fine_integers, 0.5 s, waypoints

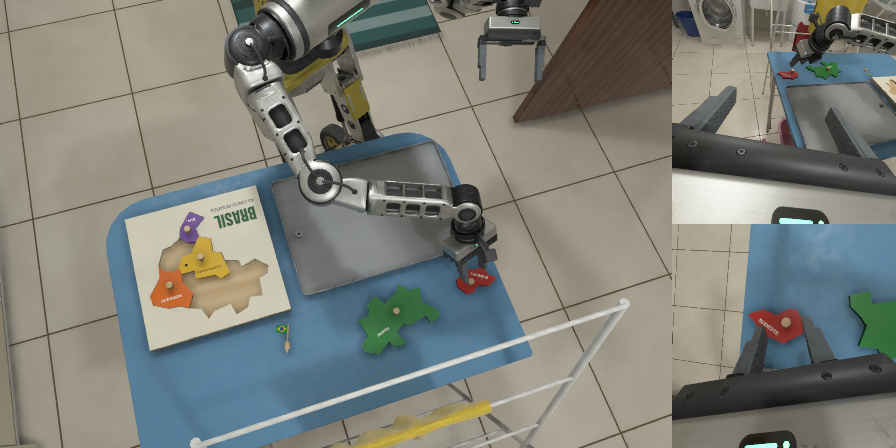R 659 -106 77, 50 -7 -86, -13 -99 0, 44. L 414 208 257, 68 -64 -36, -70 -72 -5, 110. Base. Camera 652 -581 1219, -23 26 -94, 67 74 4
65885,-10554,7677,29938,-1967,8102,4361,41385,20753,25661,21315,-9108,14880,11000,0,0,0

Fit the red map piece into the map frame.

67209,-10828,2796,29942,-1958,8096,4361,41376,20736,25668,21306,-9112,14880,11000,-27,1,-5
